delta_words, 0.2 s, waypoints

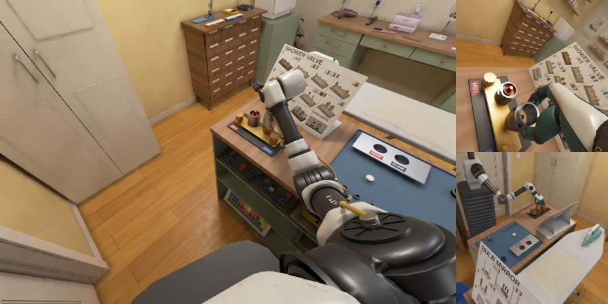R 187 502 626, -1 100 1, 10 -1 99, 45, tips 15 14 124, 24 75 126, 7 73 125, -10 43 56, -22 41 51. Base. Head -25 50. Camera 642, 0 77 63, 100 0 0

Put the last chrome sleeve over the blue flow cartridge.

R down 16 near 1 tipaway 0 close 15t501518497i499492499m500490497r500500500l500500500 B500500500 E500500
